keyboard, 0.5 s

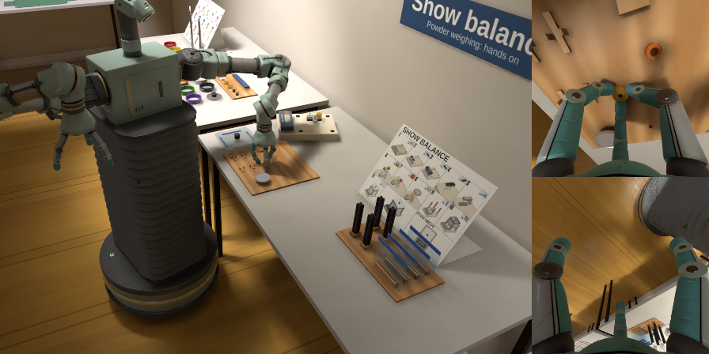R -504 724 1119, 0 100 0, 77 0 64, 142, tips 0 -82 147, 71 41 147, -71 41 147. L 13 1013 1547, 0 100 0, 76 0 65, 20, tips 0 18 146, 16 -9 146, -15 -9 146. Base. Camera 1029, 1 58 82, 100 -2 0

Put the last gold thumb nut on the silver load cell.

L> d1 r19 q1 x15
